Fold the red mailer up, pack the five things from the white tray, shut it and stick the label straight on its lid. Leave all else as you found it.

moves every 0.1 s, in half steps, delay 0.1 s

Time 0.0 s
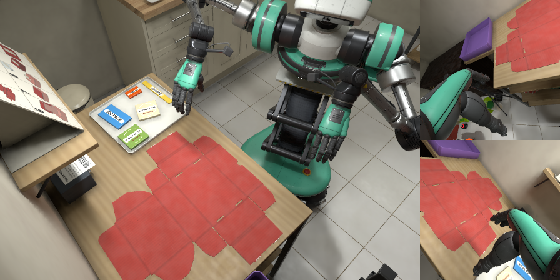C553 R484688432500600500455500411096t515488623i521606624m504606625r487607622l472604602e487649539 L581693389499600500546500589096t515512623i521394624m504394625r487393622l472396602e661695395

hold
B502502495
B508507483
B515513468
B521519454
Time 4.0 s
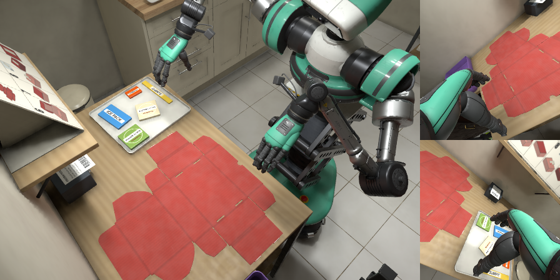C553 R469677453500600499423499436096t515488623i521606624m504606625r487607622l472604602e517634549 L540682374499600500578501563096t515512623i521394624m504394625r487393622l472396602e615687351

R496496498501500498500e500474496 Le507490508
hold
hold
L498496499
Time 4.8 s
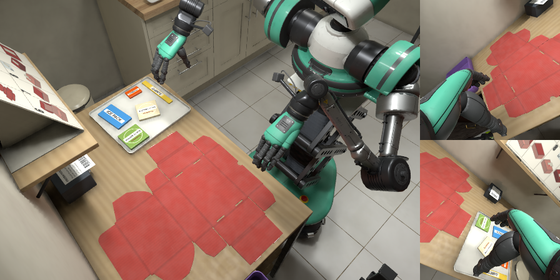C553 R468674453501600500423500436096t515488623i521606624m504606625r487607622l472604602e517627548 L539680374499600501578500563096t515512623i521394624m504394625r487393622l472396602e616684353

L447486468504514514500e485516512
L426482447503516520500e479522518
L413484425499518527500e476528524
L409492402496518529500e476534528
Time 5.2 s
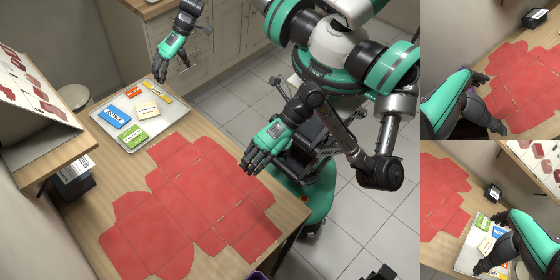C553 R468674453500600500423500436096t515488623i521606624m504606625r487607622l472604602e517627548 L528677367491599504583506556096t515512623i521394624m504394625r487393622l472396602e613687356

L413508382490516531500e476536533
L422528369484510530500e479538536
L437552365480504526500e480540537
L455572375479500518500e482538538
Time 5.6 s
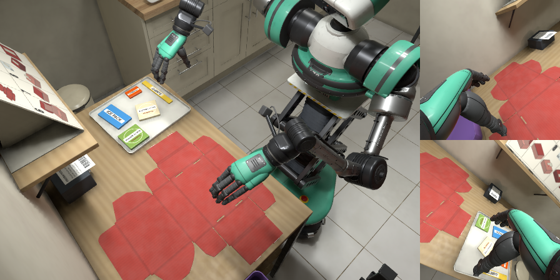C553 R468674453500600500423500436096t515488623i521606624m504606625r487607622l472604602e517627548 L506680339469595500585529544096t515512623i521394624m504394625r487393622l472396602e606696364

L470586389478498511500e485534537
L483586412478498507500e489530533
L492578437482496504500e492524528
L497554462487496502500e496516520
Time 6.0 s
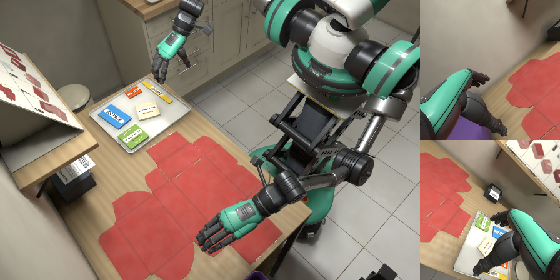C553 R468674453500600500423500436096t515488623i521606624m504606625r487607622l472604602e517627548 L500696319462592488583539539096t515512623i521394624m504394625r487393622l472396602e603700370

L500526482e497508510
L501508494
hold
hold
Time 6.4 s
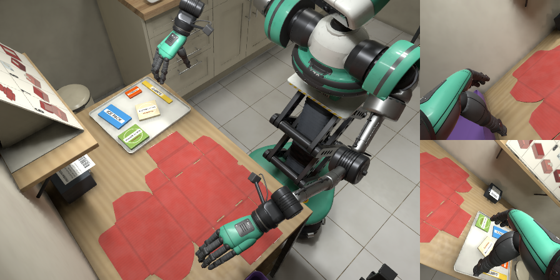C553 R468674453500600500423500436096t515488623i521606624m504606625r487607622l472604602e517627548 L499703313462591482582542538096t515512623i521394624m504394625r487393622l472396602e603702372

hold
hold
R494496503497500501500
R485490508495500502500
R474486516494500503500
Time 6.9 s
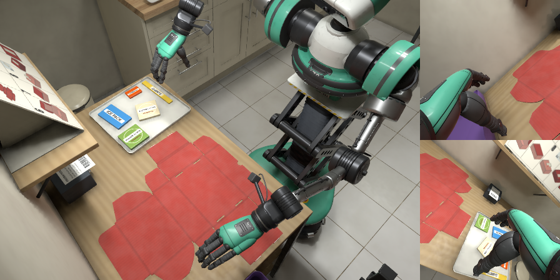C553 R467674453500600499423499436096t515488623i521606624m504606625r487607622l472604602e517627549 L499703313461591482582542538096t515512623i521394624m504394625r487393622l472396602e603702372

R462482521490500506500
R452480527487500507500
R446480535485500508500
R438482540482500509500
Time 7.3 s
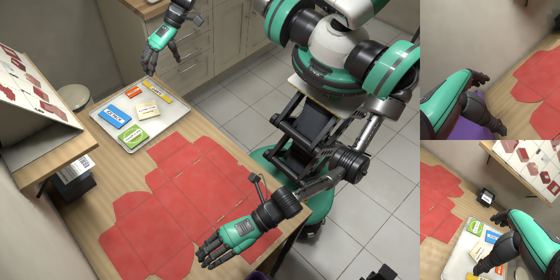C553 R457669459495599489423489437096t515488623i521606624m504606625r487607622l472604602e517638554 L499703313461591482582542538096t515512623i521394624m504394625r487393622l472396602e603702372

R434490544482500509500
R430500547482500509500
R430512542482498509500
R431524536484496510500e492598489
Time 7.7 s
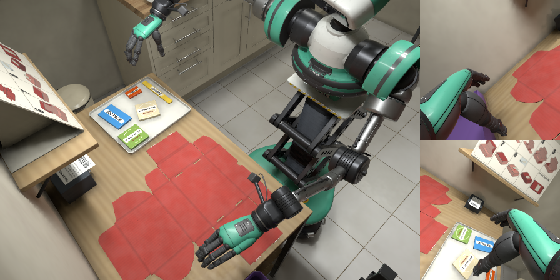C553 R443668467489597476425477439096t515488623i521606624m504606625r487607622l472604602e517652556 L499703313461591482582542538096t515512623i521394624m504394625r487393622l472396602e603702372

R434538526484496510500e490604477
R440550507484494510500e488602462
R447562490485492508500e487598448 L500500500
R454570467487488507500e486594432
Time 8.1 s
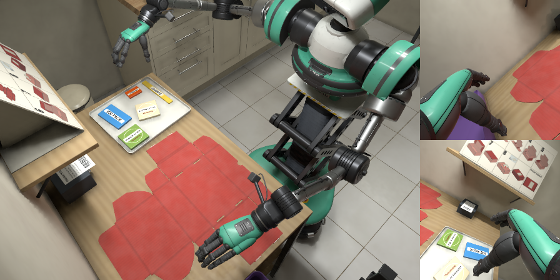C553 R429677470484592463429464439096t515488623i521606624m504606625r487607622l472604602e514673551 L499703314461591482582542538096t515512623i521394624m504394625r487393622l472396602e603702372

R464574443489486508500e486584420
R477572420489482508500e487574412
R490566400491480509500e489562404
R501556383493478510500e492550399
